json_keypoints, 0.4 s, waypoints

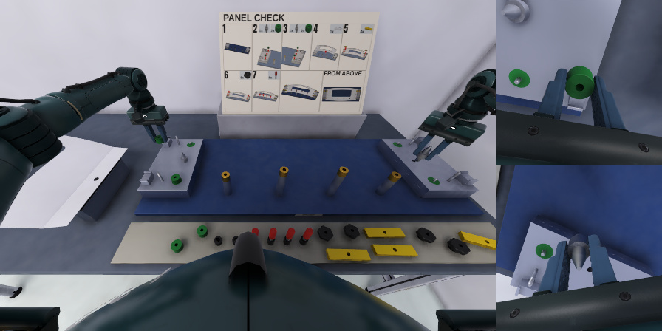R 507 -559 142, 0 0 -100, 77 64 -1, 23. L 622 335 115, 0 -1 -100, 0 100 -1, 29. Base. Head 0 46. Camera 111 0 494, 70 0 -72, 0 -100 0
{"right": {"points": [507.1, -558.5, 262.0, 490.2, -572.4, 142.1, 522.8, -545.2, 141.9]}, "left": {"points": [622.4, 335.7, 234.9, 622.1, 359.2, 114.7, 622.1, 310.5, 115.0]}, "base": [0.0, 0.0, 0.000], "head": [0.000, 0.798]}

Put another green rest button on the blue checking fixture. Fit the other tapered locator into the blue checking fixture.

{"right": {"points": [506.7, -558.6, 262.3, 498.5, -565.3, 142.4, 513.9, -552.5, 142.3]}, "left": {"points": [621.8, 335.3, 235.5, 621.5, 344.7, 115.5, 621.6, 324.4, 115.6]}, "base": [36.8, -58.2, -0.002]}
